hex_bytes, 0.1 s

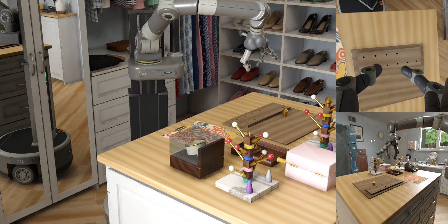R 398 549 2144, 1 95 31, 80 -20 57, 39, tips 0 -32 176, 30 122 159, 0 30 178, -30 122 160. Base. Camera 823, -1 34 94, 100 2 0

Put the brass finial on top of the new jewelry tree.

800800800800800800BDC80080080080080080080080080080080080087C80285F
